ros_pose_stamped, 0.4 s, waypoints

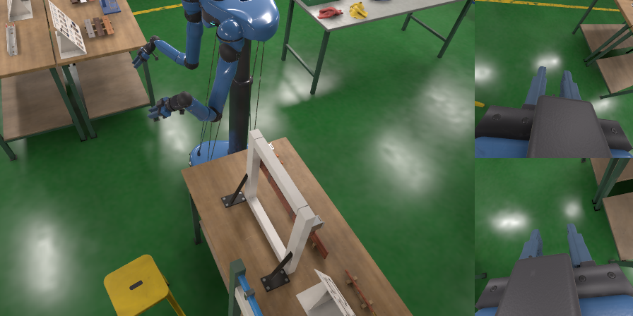R 407 -568 982, 74 -9 -67, -13 -99 0, 41. L 553 234 1244, 65 -52 -55, -52 -84 17, 25. Base. Camera 868 1599 2521, -34 -54 -77, -87 50 3
right_pose: {position: {x: 0.4069, y: -0.5684, z: 0.9821}, orientation: {x: 0.912, y: -0.058, z: 0.405, w: 0.024}}
right_gripper: {position: 0.0409}
left_pose: {position: {x: 0.5529, y: 0.2337, z: 1.2445}, orientation: {x: 0.857, y: -0.202, z: 0.430, w: 0.202}}
left_gripper: {position: 0.0252}
base: {forward: 0.0000, left: 0.0000, turn_left: 0.000}

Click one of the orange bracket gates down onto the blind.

right_pose: {position: {x: 0.4057, y: -0.5678, z: 0.9830}, orientation: {x: 0.912, y: -0.058, z: 0.406, w: 0.025}}
left_pose: {position: {x: 0.5513, y: 0.2345, z: 1.2451}, orientation: {x: 0.856, y: -0.202, z: 0.430, w: 0.202}}
base: {forward: -0.1090, left: 0.0156, turn_left: -0.001}
